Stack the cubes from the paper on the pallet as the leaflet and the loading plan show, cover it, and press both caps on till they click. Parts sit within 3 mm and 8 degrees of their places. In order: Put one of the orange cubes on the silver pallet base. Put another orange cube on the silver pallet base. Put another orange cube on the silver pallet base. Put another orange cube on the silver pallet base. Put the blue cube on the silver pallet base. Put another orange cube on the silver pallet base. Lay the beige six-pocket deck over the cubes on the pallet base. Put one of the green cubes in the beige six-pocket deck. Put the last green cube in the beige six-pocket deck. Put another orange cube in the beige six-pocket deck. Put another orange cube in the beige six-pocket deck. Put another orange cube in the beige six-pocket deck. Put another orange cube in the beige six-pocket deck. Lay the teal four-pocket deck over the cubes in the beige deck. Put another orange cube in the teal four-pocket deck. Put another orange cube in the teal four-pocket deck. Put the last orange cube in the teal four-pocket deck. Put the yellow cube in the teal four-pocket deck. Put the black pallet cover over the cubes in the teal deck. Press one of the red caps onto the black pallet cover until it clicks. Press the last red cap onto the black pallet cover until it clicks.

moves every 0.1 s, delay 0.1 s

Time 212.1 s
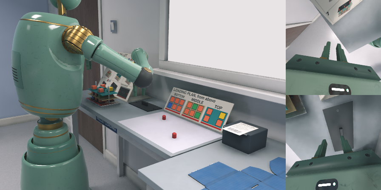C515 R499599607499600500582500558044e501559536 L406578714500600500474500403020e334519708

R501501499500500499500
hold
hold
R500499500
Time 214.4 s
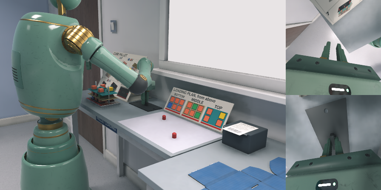C515 R506611611500600500582500557011e497566541 L406578714500600500474500403020e334519708

hold
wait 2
R494489496
R489479492
R487474489501498499500e507490489
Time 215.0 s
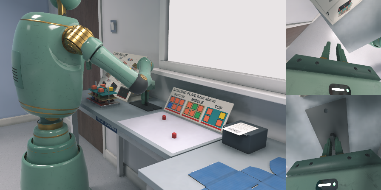C515 R505609611500600500582500557011e497565540 L406578714500600500474500403020e334519708

R488475488502495498500
R492480489504490497500
R497486491506486496500
R500491492506484495500
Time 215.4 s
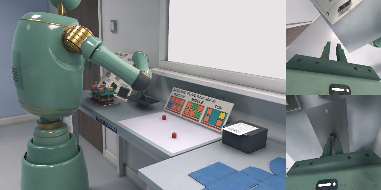C515 R501600607503600504578495563011e500562534 L406578714500600500474500403020e334519708

R500493493506484494500
R501493493506483494500
R501493493505483494500
R502494493505483494500
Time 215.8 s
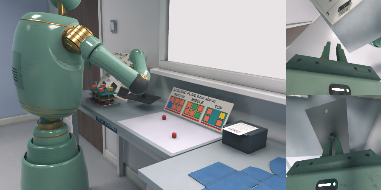C515 R501596603509598515557482580011e497564525 L406578714500600500474500403020e334519708

R501494494504483494500e491507486
R500494494504483494500e492506487
R500494495503483493500e494504487
R500494495502483493500
